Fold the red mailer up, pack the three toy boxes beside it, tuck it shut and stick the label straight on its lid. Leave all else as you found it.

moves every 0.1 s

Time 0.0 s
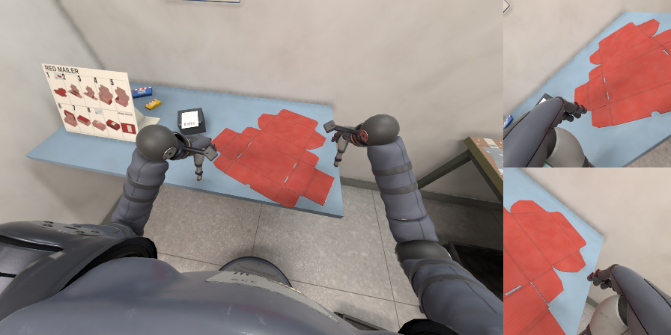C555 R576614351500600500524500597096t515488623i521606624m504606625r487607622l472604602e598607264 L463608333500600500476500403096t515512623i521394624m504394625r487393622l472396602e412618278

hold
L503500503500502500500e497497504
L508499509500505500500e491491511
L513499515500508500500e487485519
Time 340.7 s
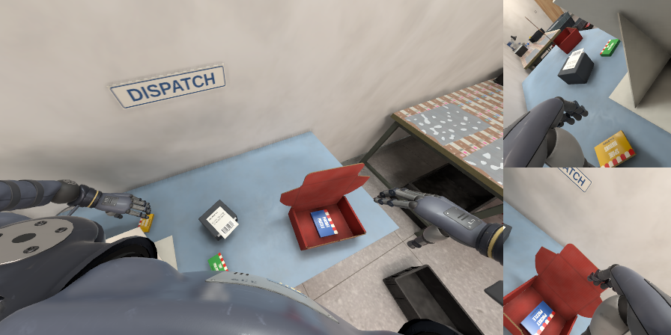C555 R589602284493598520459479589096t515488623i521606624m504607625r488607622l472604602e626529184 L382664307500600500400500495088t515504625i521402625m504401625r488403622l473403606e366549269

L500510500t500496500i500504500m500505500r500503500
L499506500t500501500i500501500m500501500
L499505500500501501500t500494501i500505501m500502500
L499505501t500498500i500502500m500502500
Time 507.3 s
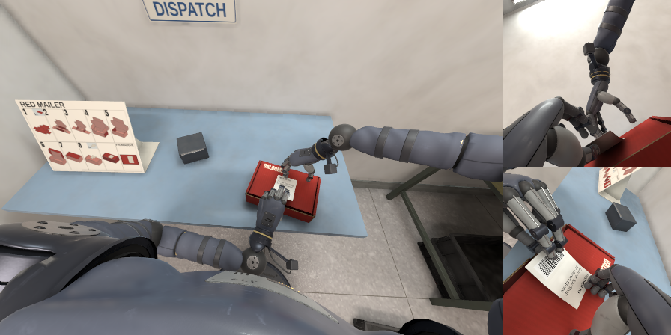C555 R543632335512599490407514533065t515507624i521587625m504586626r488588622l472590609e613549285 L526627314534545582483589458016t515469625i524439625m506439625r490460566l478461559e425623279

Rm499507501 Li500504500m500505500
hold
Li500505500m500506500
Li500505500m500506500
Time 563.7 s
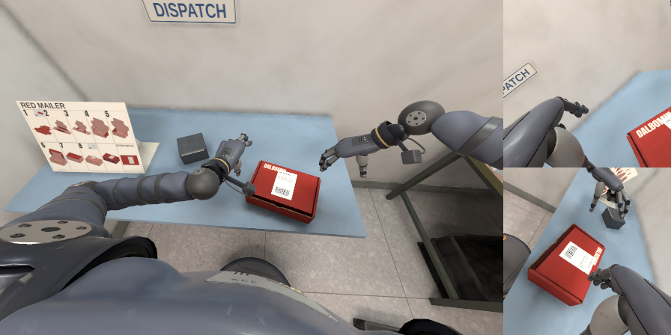C555 R572609326513599490407516533096t515488623i521606624m504606625r487606621l473603603e630544260 L492611341518587547471550418096t515512623i524396625m506394625r490460566l479461559e396597295

done
